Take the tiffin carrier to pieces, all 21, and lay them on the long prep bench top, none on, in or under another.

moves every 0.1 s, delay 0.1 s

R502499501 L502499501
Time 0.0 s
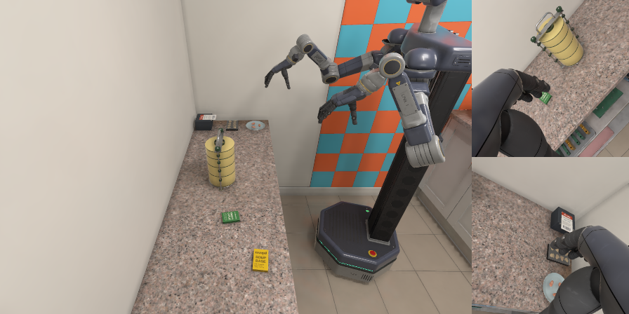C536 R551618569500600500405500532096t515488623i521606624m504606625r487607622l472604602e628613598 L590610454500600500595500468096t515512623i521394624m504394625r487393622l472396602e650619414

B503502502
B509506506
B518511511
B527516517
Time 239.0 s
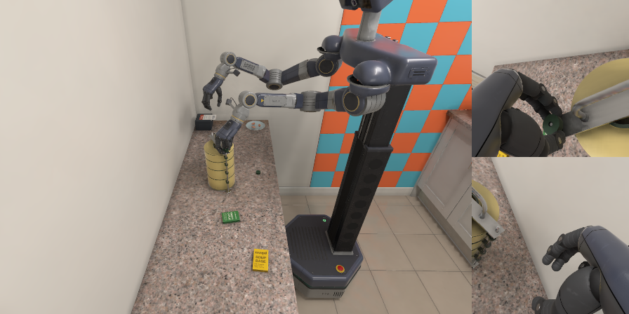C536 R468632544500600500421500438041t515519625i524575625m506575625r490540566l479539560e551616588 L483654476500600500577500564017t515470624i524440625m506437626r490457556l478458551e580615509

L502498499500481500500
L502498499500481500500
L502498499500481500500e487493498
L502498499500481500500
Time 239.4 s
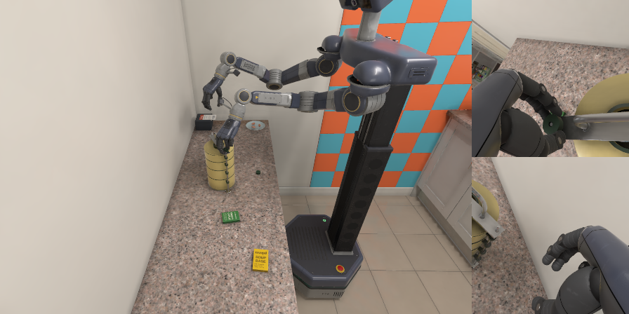C536 R468632544500600500421500438041t515519625i524575625m506575625r490540566l479539560e551616588 L483654476499600500555501584017t515470624i524440625m506437626r490457556l478458551e577614508

L502498500501481499500
L502497500501481499500
L502498500500482500500
L502498500500482500500
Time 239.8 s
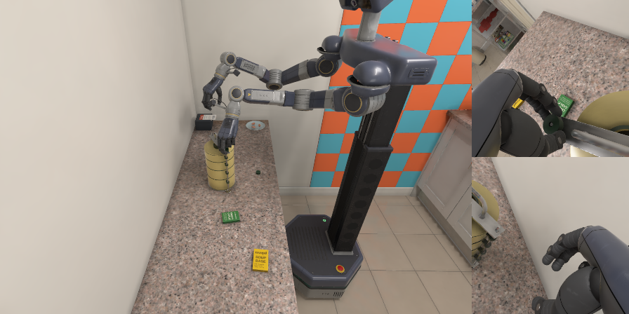C536 R468632544500600500421500438041t515519625i524575625m506575625r490540566l479539560e551616588 L483653476500600500532500595017t515470624i524440625m506437626r490457556l478458551e572612507

L502497500500483500500
L502498500500489500500
hold
L502498500501500500500
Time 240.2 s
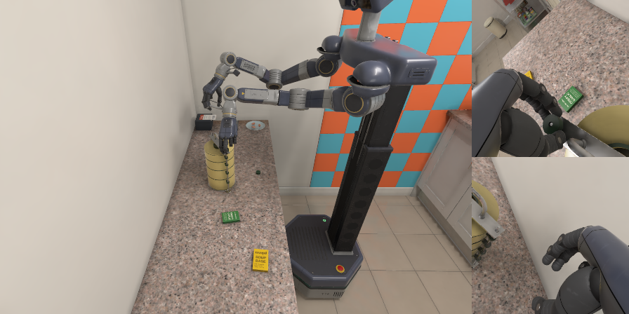C536 R468632544500600500421500438041t515519625i524575625m506575625r490540566l479539560e551616588 L483653476500600499512501599017t515470624i524440625m506437626r490457556l478458551e567610505

hold
Lt501491498i499505499m500507498
Lt500497499i500502499m500502499
Lt500501500i500499500m500499500
Lt500502500i500498500m500498500
Lt500503500i500497500m500497500
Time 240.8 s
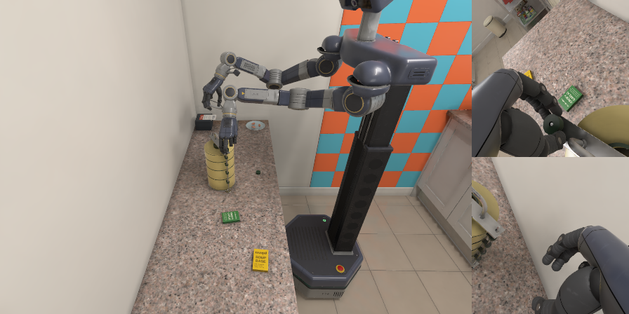C536 R468632544500600500421500438041t515519625i524575625m506575625r490540566l479539560e551616588 L484653476500600500512500599020t515471624i524438626m507435626r490457556l478458551e567610505

Lt500505500i500496500m500497500
Lt500508500i500489499m500492499r500502504l500502504
Lt500506500i499491500m500494499r500501504l500501503
Lr500502507l501502506
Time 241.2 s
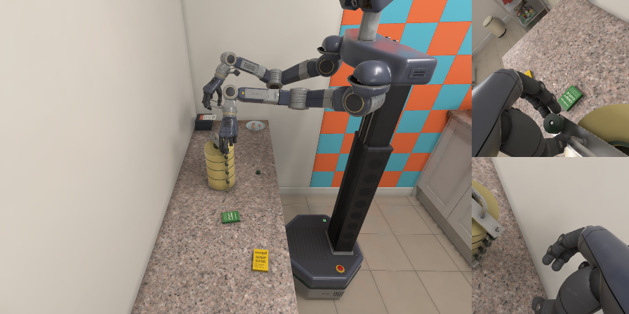C536 R468632544500600500421500438041t515519625i524575625m506575625r490540566l479539560e551616588 L484653476500600500512500599033t515478624i524430625m507429626r490458558l478459553e567610505

Li500499500l501500503
L501499499500501500500r500500504l500500503
L502500499500508500500r500500502l500500502e505500503
L503502499500516500500r500500502e513504506
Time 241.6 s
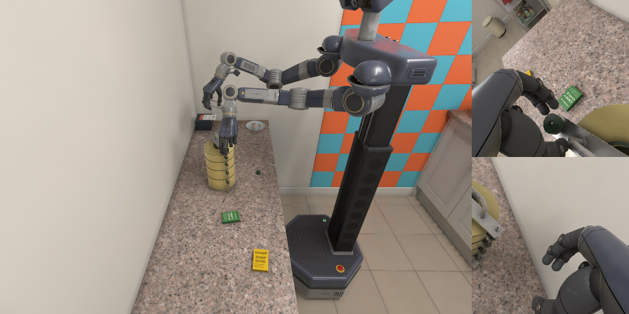C536 R468632544500600500421500438041t515519625i524575625m506575625r490540566l479539560e551616588 L483653476500600500513500599038t515480624i524427625m507427625r490460563l479460557e567610505

L503501499500525500500e520510507
L502500499500533500500r500500501l500500501e523511508
L502499498500536501500r500500501e522509507
L501499498500535501500e517506504
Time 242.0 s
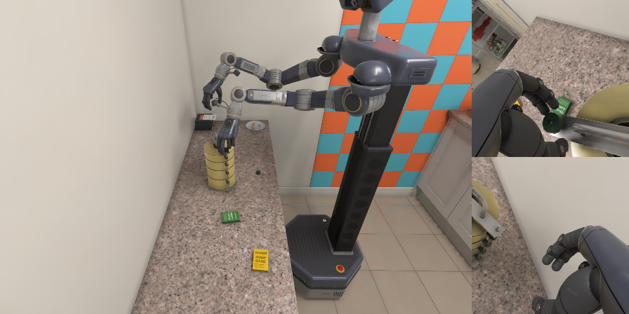C536 R468632544500600500421500438041t515519625i524575625m506575625r490540566l479539560e551616588 L484654476500600500554500584038t515480624i524427625m507427625r490460565l478460559e578614509

L501499499500534500500l501501501e511502503
L502500499500533500500e507500502
L502500499500531501500e502500501
L502499499500530501500e497500499
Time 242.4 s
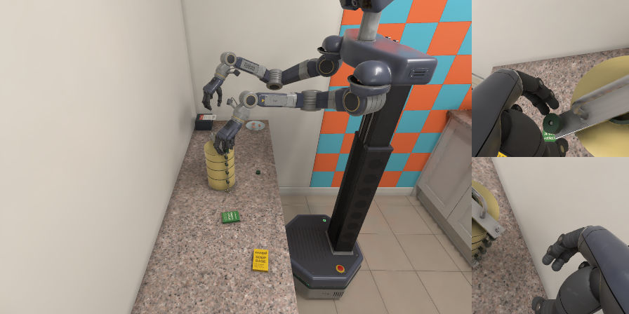C536 R468632544500600500421500438041t515519625i524575625m506575625r490540566l479539560e551616588 L484654476500600501588500547038t515480624i524427625m507427625r490460566l479461560e582615510

L501499499500529500500e492500497
L501499498500527500500e488500495
L501500498500526500500e486501494
L501500499500525500500e485502493
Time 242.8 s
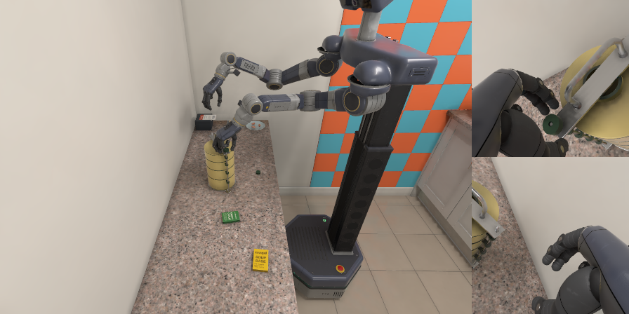C536 R468632544500600500421500438041t515519625i524575625m506575625r490540566l479539560e551616588 L484654476500600501600500506038t515480624i524427625m507427625r490460566l479461560e578615509

L501499499500524500500e484501492
L502499499500521501500e484501492
L502499499500513501500
hold
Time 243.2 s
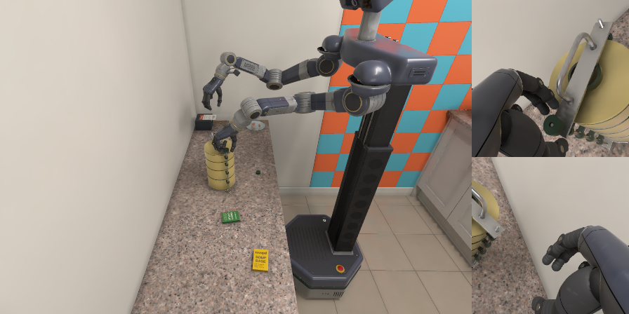C536 R468633544500600500421500438041t515519625i524575625m506575625r490540566l479539560e551616588 L484654476499600500596501473038t515480624i524427625m507427625r490460566l479461560e573616506

L501499499
Lt500496500i500504500m500504500
Lt500495500i500505500m500505500
Lt500495500m500505500
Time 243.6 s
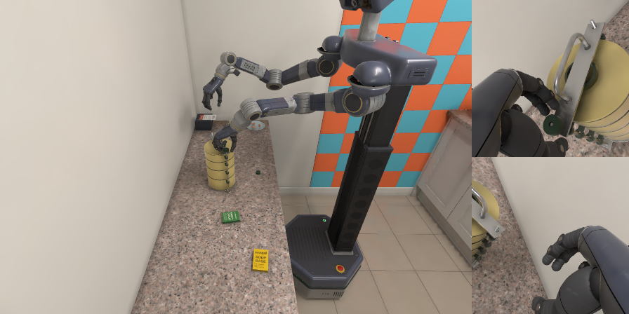C536 R468632544500600500421500438041t515519625i524575625m506575625r490540566l479539560e551616588 L484653476499600500596501471032t515477624i524430625m507430625r490460566l479461560e572616506

Lt500496500i500505500m500505500
Lt500496500i500505500m500505500
Lt500496500i500505500m500505500
Lt500496500i500505500m500505500
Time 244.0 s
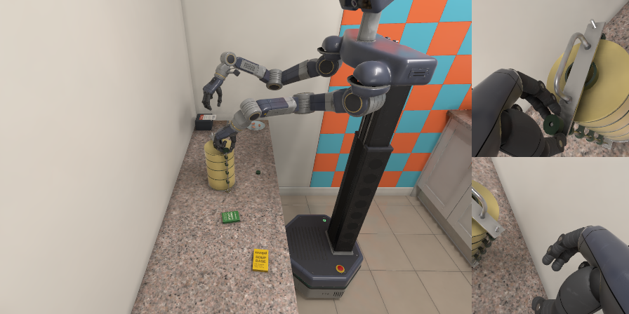C536 R468632544500600500421500438041t515519625i524575625m506575625r490540566l479539560e551616588 L484654476499600500596501471023t515473624i524435625m507435625r490460566l479461560e572616506

Lt500501500i500505500m500501500
L501499499500499500500i500505500
L501500499500492499500t500494499i499501500m499503499l500500499
L502500499500484499500t501489497i499503498m499506498r500500497l500500498
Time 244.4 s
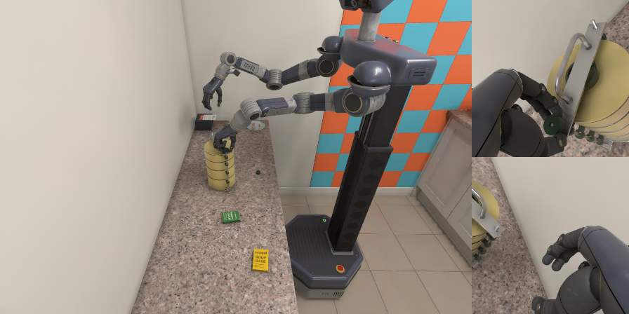C536 R468632544500600500421500438041t515519625i524575625m506575625r490540566l479539560e551616588 L484654476500600500597500476020t515473625i524439626m507436626r490460566l479461560e573615506

L502499499500481500500t501491498m500504498l501500497
L502499498500481501500t502492498i499504498m500505498r500500497
L501499498500481501500m500506498r500500497l501500497e509495506
L501499499500481500500
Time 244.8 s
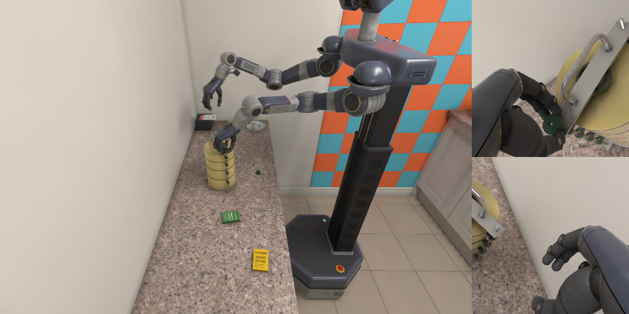C536 R468632544500600500421500438041t515519625i524575625m506575625r490540566l479539560e551616588 L484654476499600500600501505018t515471624i524439625m506437625r490460562l480461556e579615509

L502499499500481500500t501492498r500500497l500500498
L502499499500481500500r500500497l500500498
L502499499500481500500t501491498i499505499m500507497l500500498
L502498499500481500500t501490498r500499497l500499498
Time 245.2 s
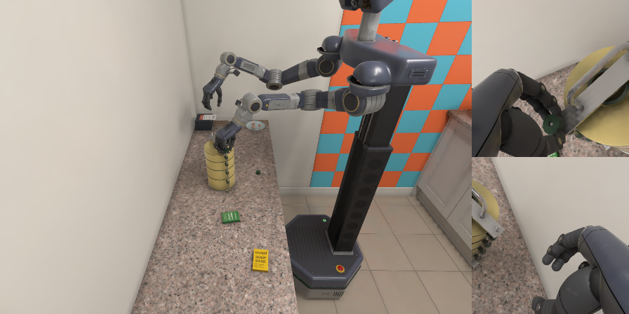C536 R468632544500600500421500438041t515519625i524575625m506575625r490540566l479539560e551616588 L484653476499600500594501534018t515470624i524439625m507436626r490460559l479461554e582614511

L502498498500481500500t501489497i499506498m499508497
L501499498500481500500l500499499
L501499499500481500500r500499499l500499499
L502498499500481500500t501491498i499505499m500507497r500499499e493496499
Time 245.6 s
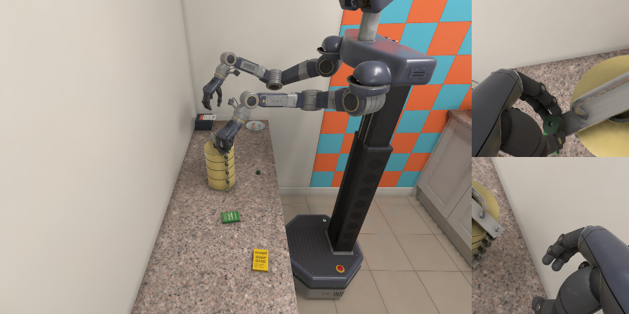C536 R468632544500600500421500438041t515519625i524575625m506575625r490540566l479539560e551616588 L484653476499600500580501560017t515470624i524439625m506437625r490459557l479460552e581614510

L502499499501481499500t500493498i499503499m500506497l500499499
L501499499501481499500t500492498i499504499r500499499l500499499
L501499499500481500500
L502499499500481500500t500490498i499505499r499499499
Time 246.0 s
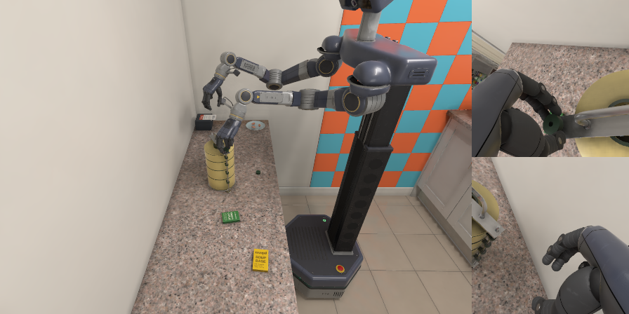C536 R468632544500600500421500438041t515519625i524575625m506575625r490540566l479539560e551616588 L484653476500600500559500581018t515471624i524439625m506437625r490458556l478458551e578613510

L502499499500482500500t500489497i499505498m500507497
L502499499500482500500t499493498i500504499m500506498
L502499499500481500500e484491495
L502499500501481500500e483489495
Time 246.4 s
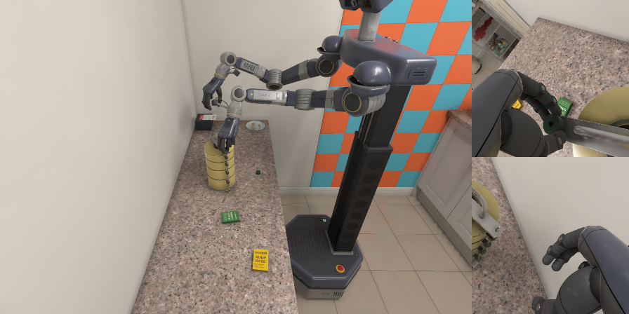C536 R468632544500600500421500438041t515519625i524575625m506575625r490540566l479539560e551616588 L484653476500600500534501594018t515471624i524439625m506437625r489457556l478458551e573611508

L502499500501481500500
L502499499500483500500
L502499499500490500500t500491497i499505498m500507497
Lt500492498i499504498
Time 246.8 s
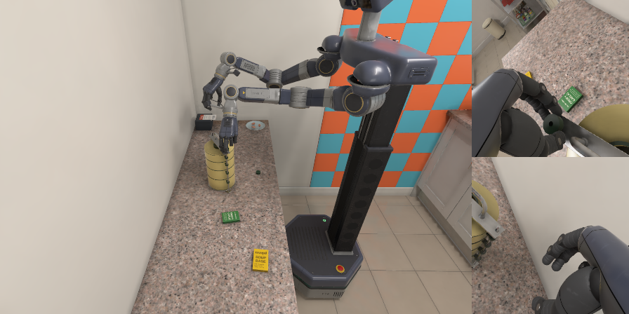C536 R468632544500600500421500438041t515519625i524575625m506575625r490540566l479539560e551616588 L484653476499600500511500599018t515470624i524439625m506437625r489457556l478458551e567609506

Li499504499
Lt500491498
Lt500489497i499505499m499508497
L502495500
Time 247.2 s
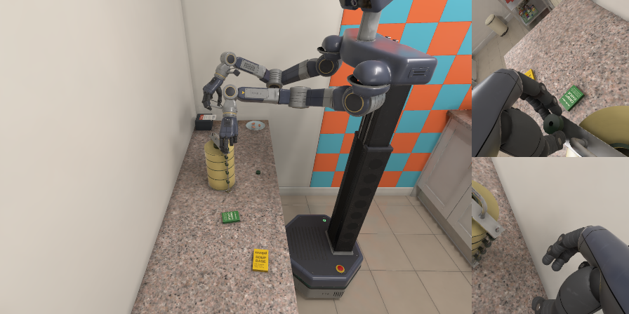C536 R468632544500600500421500438041t515519625i524575625m506575625r490540566l479539560e551616588 L484653476499600500510500599017t515470624i524439625m507437625r489457556l478458551e567608506

L502491499
L502488499
L502486499
L504482496500505500500t500491498i499504499m500507497
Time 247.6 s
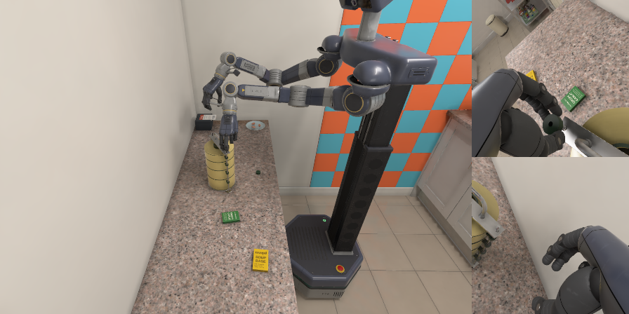C536 R468632544500600500421500438041t515519625i524575625m506575625r490540566l479539560e551616588 L484649476500600500510500599017t514470624i524439625m506437625r489457556l478458551e567607506

L506480494500511500500t500493499i499503499m500506498e509494508
L510483496501515500500
L514489498500517500500t501490498
L516496500500517500500t501489497i499503499m500507497
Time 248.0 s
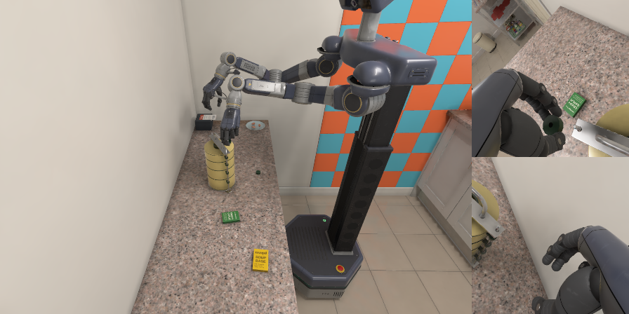C536 R468632544500600500421500438041t515519625i524575625m506575625r490540566l479539560e551616588 L488641475500600501531500595018t514471625i524440625m506437625r489457556l478458551e574606510

L518503502500517500500t501487497i499504499
L519506503500517500500
L520508504499517500500e529509506
L521508505500517500500
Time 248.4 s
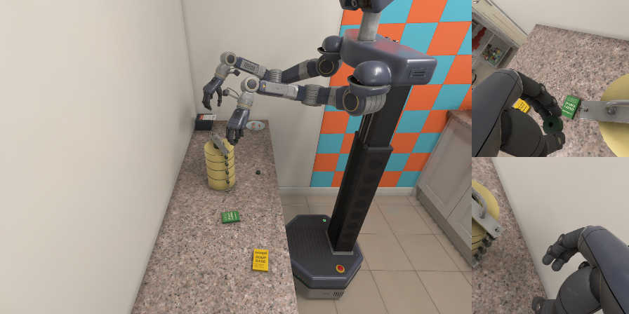C536 R468632544500600500421500438041t515519625i524575625m506575625r490540566l479539560e551616588 L496644477500600500555500583017t514471625i523439625m507437625r489457556l478458551e587610514

L522508504500517500500
L521508504500517500500
L520509504500517500500
L519510505500517500500
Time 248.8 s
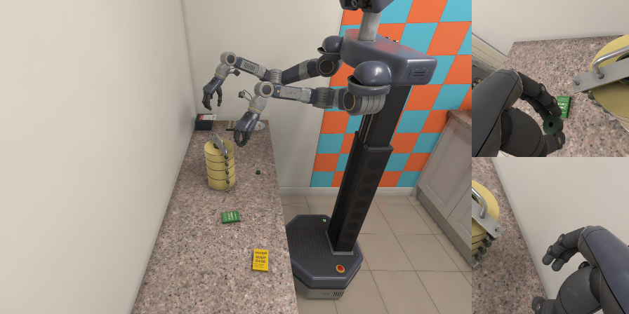C536 R468632544500600500421500438041t515519625i524575625m506575625r490540566l479539560e551616588 L504647479500600500573500568017t514470625i523439625m507437625r489457556l478458551e596614514

L519512505500517500500t501490497i500503499e524507497
L519515505500517500500t500492498m499506498e524508496
L519518505500517500500i500502499
L518522506501517500500
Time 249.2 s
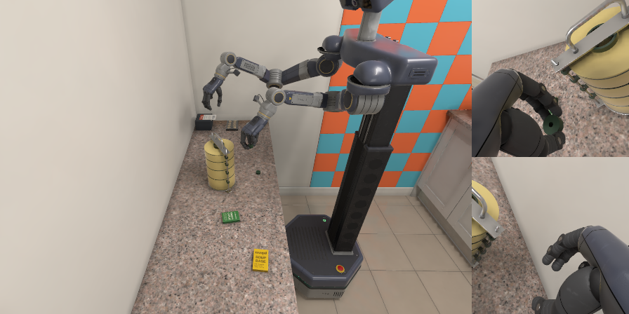C536 R468632544500600500421500438041t515519625i524575625m506575625r490540566l479539560e551616588 L513654482500600500590500543017t514471624i524439625m506437625r489457556l478458551e611620512

L516526508501517500500
L513534510500515500500
L510541511500513500500e518521482
L508545511500512500500e515520481
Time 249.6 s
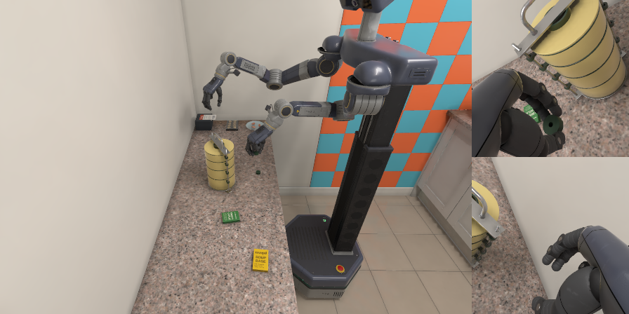C536 R468632544500600500421500438041t515519625i524575625m506575625r490540566l479539560e551616588 L518670487500600500598500521017t514471624i524439625m506437625r489457556l478458551e620628504

L507546511501510500500t501491497i499503499e512520481
L507546510501509500500t501489497m500507497e509518483
L507546510500509500500t501488497i499504499m500508497e506507493
L506544510500509501500e501495504
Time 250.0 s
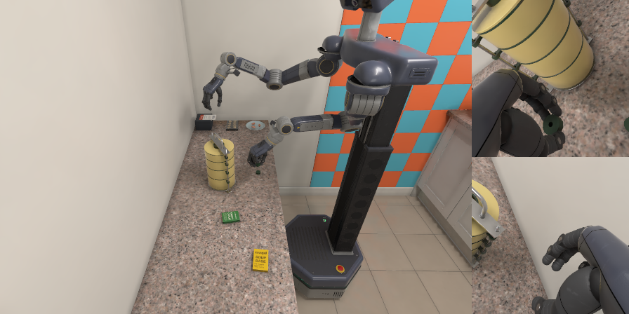C536 R468632544500600500421500438041t515519625i524575625m506575625r490540566l479539560e551616588 L521691491500600500600500506017t514470624i524439625m506437625r489457556l478458551e625635498

L506541510501508501500e496491509
L504535507500505500500e491492510
L503529503500502500500e491498505
L502522500e494504498
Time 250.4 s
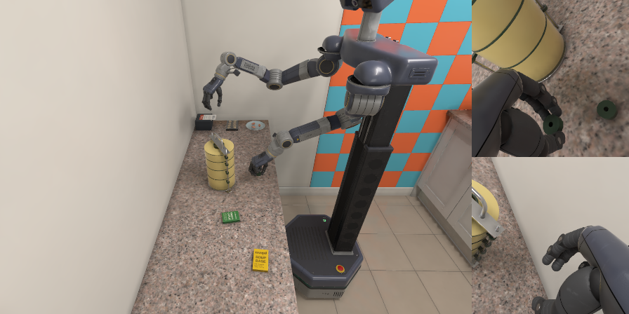C536 R468632544500600500421500438041t515519625i524575625m506575625r490540566l479539560e551616588 L523707495500600500600500497017t514470624i524439625m506437625r489457556l478458551e622632501

L501517498t500492498i500502500m500506498e496507496
L501509499e497504497
Li500502499m500506497e499501499
L501499500500501500500
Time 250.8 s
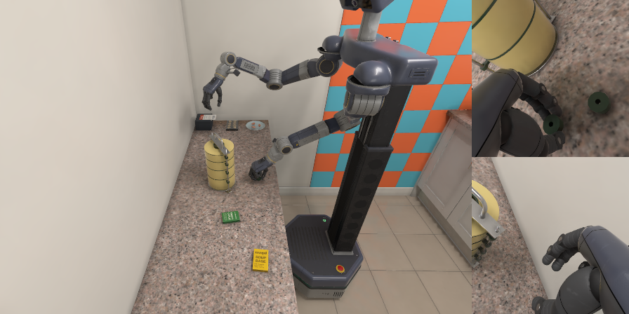C536 R468632544500600500421500438041t515519625i524575625m506575625r490540566l479539560e551616588 L523712495500600500600500498017t514470624i524439625m506437625r489457556l478458551e621634500

hold
hold
L501501499
L501503499
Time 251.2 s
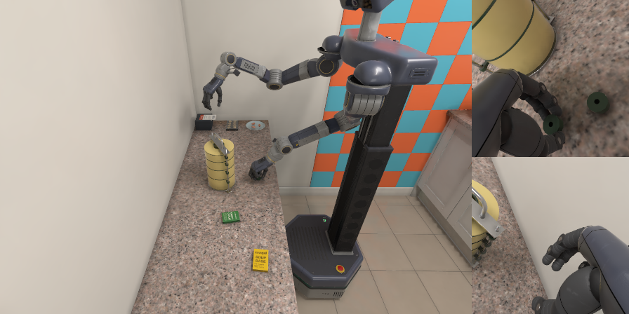C536 R468632544500600500421500438041t515519625i524575625m506575625r490540566l479539560e551616588 L523712495500600500600500497017t514471624i524439625m506437625r489457556l478458551e621634500

L501504499
L501505499
L502505499
L502504499
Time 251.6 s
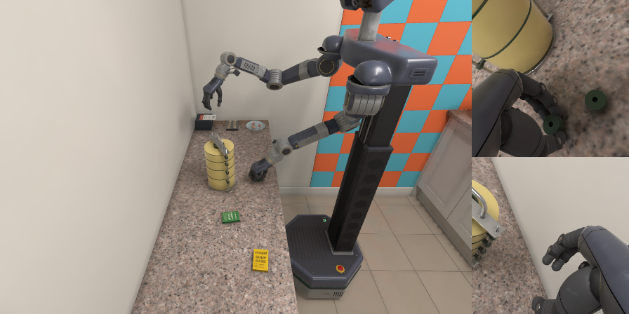C536 R468632544500600500421500438041t515519625i524575625m506575625r490540566l479539560e551616588 L523714495500600500600500497017t514471624i524439625m506437625r489457556l478458551e621635499

hold
hold
Lt500493498m500505498
Lt500498500i500501500m500502500
Lt500501500i500499500m500499500
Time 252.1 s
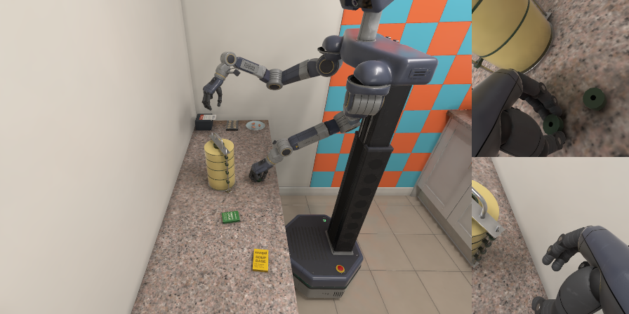C536 R468632544500600500421500438041t515519625i524575625m506575625r490540566l479539560e551616588 L523715495500600500600500497018t514471624i524439625m506437625r489457556l478458551e621635499

Lt500502500i500498500m500498500
Lt500504500i500496500m500497500
Lt500505500i500495500m500496500
Lt500511500i500489500m500489500r500500503l500501504
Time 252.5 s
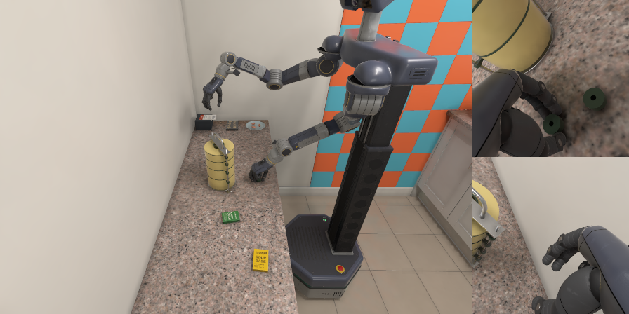C536 R468632544500600500421500438041t515519625i524575625m506575625r490540566l479539560e551616588 L523715495500600500600500497024t514474624i524435625m506434625r489457556l478458551e621635499

Lt501512500i500490500r500501504l500501503
Lt501510500r500502507l501502506
Lt501503500m500496500r500501504l500500503
L500498499t500498500r500499504l500500503
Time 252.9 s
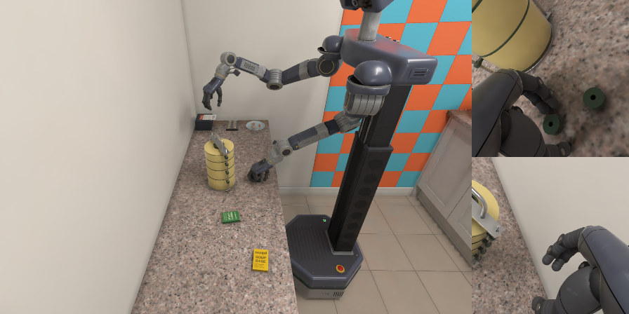C536 R468632544500600500421500438041t515519625i524575625m506575625r490540566l479539560e551616588 L523715495500600500600500497045t515485624i524425625m506424625r490459562l478460556e621635499

L500490499r500500502l500500502
L500481499i499499500r500500502
L500472498m500501500e501487511
L499467494t500501500i500498500r500501501l501500501e497480517
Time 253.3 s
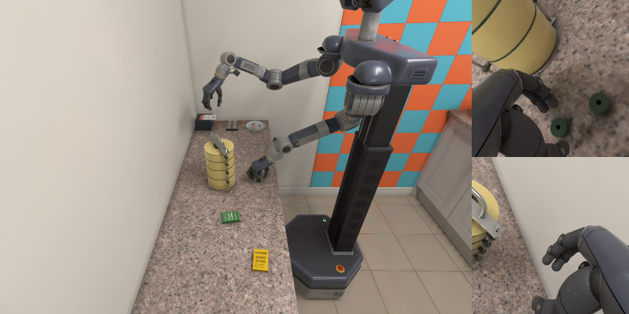C536 R468632544500600500421500438041t515519625i524575625m506575625r490540566l479539560e551616588 L523707495500600500600500497044t515482624i524425625m506423625r490459564l478460558e622632501

L497466484e495488511
L495467474m500499500r500501501e494500502
L494468466m500499500l500501501
L493469462t500501500i500499500
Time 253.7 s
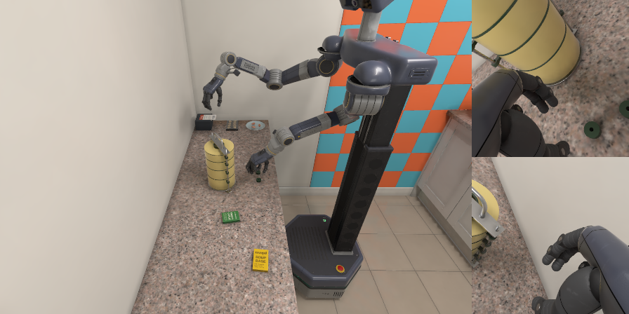C536 R468632544500600500421500438041t515519625i524575625m506575625r490540566l479539560e551616588 L521694487500600500600500497045t515483624i524423625m506423625r490460565l479460559e621629504

L493470461m500499500
L494471461t500502500i500499500
L494471461t500501500
L493471461t500501500i500498500m500499500
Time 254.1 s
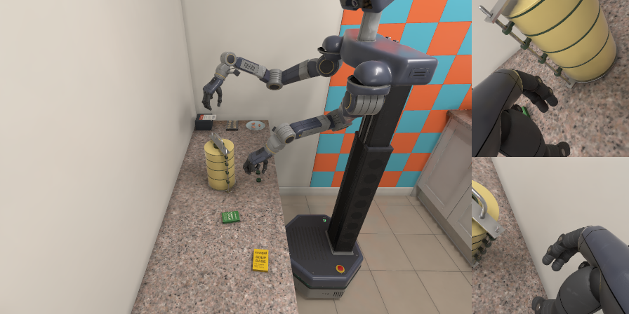C536 R468632544500600500421500438041t515519625i524575625m506575625r490540566l479539560e551616588 L517679468500600500600500497048t515485624i524422625m507422625r490460566l479461560e610636501

L493470461t500501500
L494469461m500498500e456504493
L494470462t500501500m500499500e453500492
L494472463t500501500m500499500e453498489
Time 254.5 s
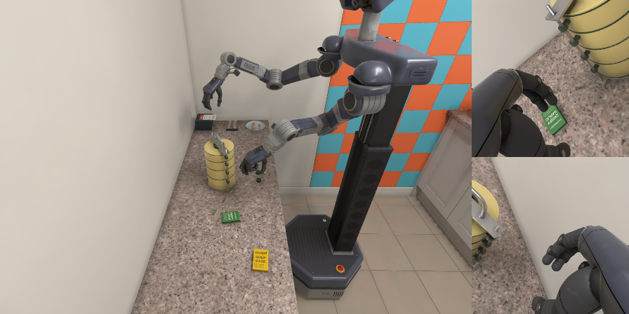C536 R468632544500600500421500438041t515519625i524575625m506575625r490540566l479539560e551616588 L513665451500600500600500497050t515485624i524421625m507420625r490460566l479461560e591638497

L495476468e457496488
L497480473e464495489
L498485480
L499490487
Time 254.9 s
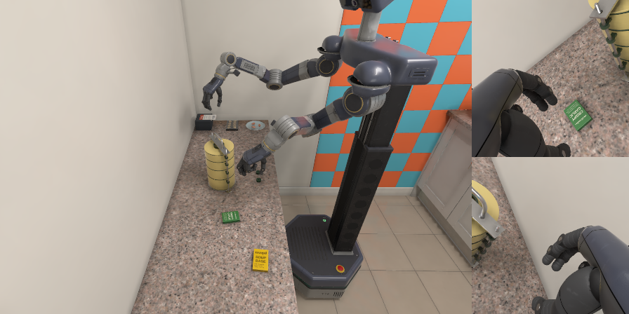C536 R468632544500600500421500438041t515519625i524575625m506575625r490540566l479539560e551616588 L511656439500600500600500497051t515486624i524421625m507420625r490460566l479461560e575636492

L500496494
L501499498
hold
hold
R502500491500501500500m500499500
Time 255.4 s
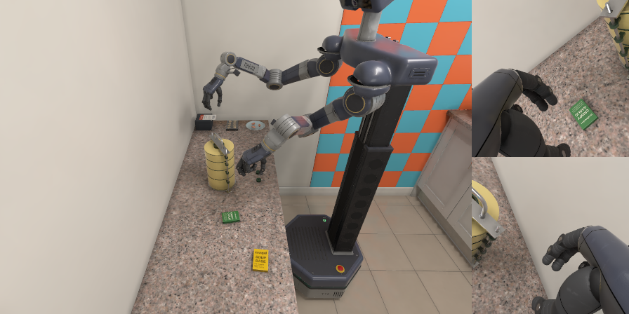C536 R468632544500600500421500438041t515519625i524575625m506575625r490540566l479539560e551616588 L511655437500600500600500497051t515486624i524421625m507420625r490460566l479461560e573636491

R503500481500502500500t500502500
R505500472500503500500t500501500i500499500
R506501465500504500500i499500500
R508502458500505500500t501505500i500498500m500498500l500500499
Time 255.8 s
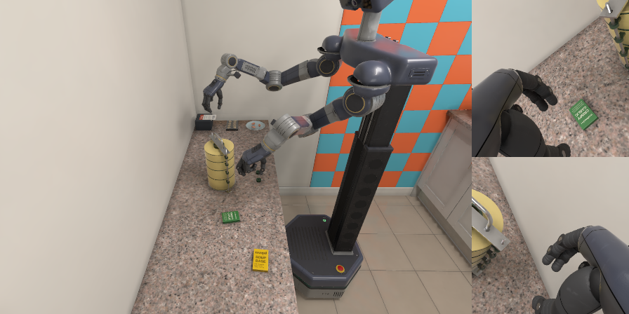C536 R469633533500600500419500442040t515520625i524575625m506574625r490540566l479539560e549617584 L511655437500600500600500497051t515486624i524421625m507420625r490460566l479461560e573636491

R509502453500506500500t500502500i500497500m500497500l501500500e490499482
R508501452500506500500t500504500i500498500m500498500e489496480
R508500453500506500500t500501500i500497500m500498500e488496477
R508501453500506500500t500503500i500499500
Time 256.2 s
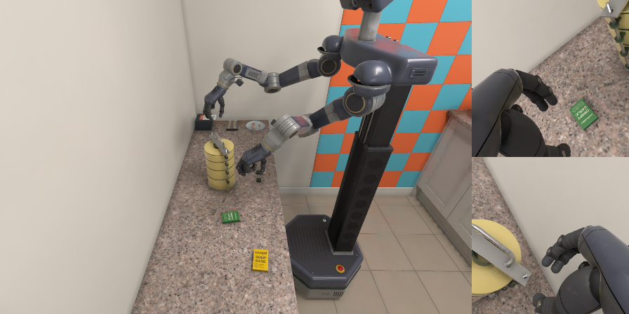C536 R473634512500600500414500450033t515523625i523572625m506572625r490540566l479539560e544616575 L511655437500600500600500497051t515486624i524421625m507420625r490460566l479461560e574636491

R507502455500505500500t500508498i500497499m500496499r500500498l500500498
R506506464500504500500t500502500i500499500m500499500r500500501l499500500
R505512475500503500500t500504499i500497500m500498499r500500499l500500499
R504515487t500498500i500501500m500500501r500500501l500500501
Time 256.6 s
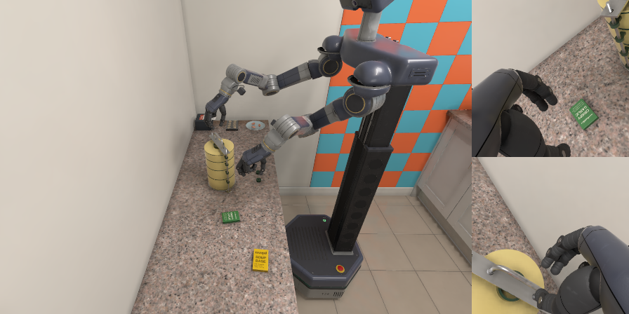C536 R474636497501600500411501455027t515528624i524570625m506569625r490540565l479539559e541616567 L511655437500600500600500497051t515486624i524421625m507420625r490460566l479461560e574636491

R503515497t500497500i500499500
R502508500
R501502500t500498501
hold
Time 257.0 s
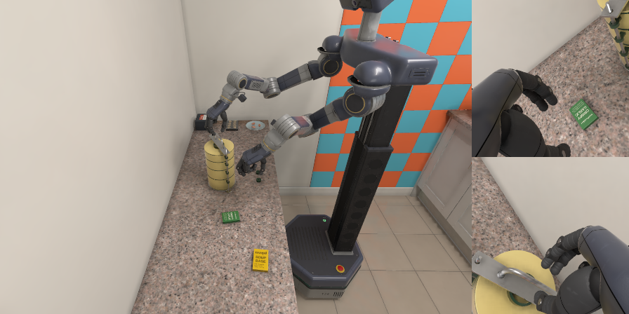C536 R475641495501600500410501456029t515525624i524569625m506569626r490540566l479539560e542619565 L511655437500600500600500497051t515486624i524421625m507420625r490460566l479461560e573636491

hold
R502505501500501501500t500501500i500501501m500499500
R502510502t500506499i500498500m500496499
R501511501t500503500m500497500
R501511500t500506499i500497499m500497499e502503502
